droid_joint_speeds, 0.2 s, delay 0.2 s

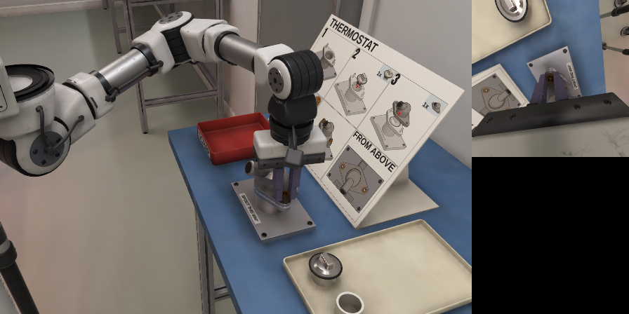R joints -24 101 78 113 75 96 20, 601 -249 84, 0 -1 -100, -93 36 -1, 14. Torso joints 558. Camera 231 -688 568, 42 69 -58, 86 -52 0

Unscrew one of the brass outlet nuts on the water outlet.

[-0.06, 0.20, 0.11, 0.00, -0.15, -0.22, -1.91, 0.91, 0.000]
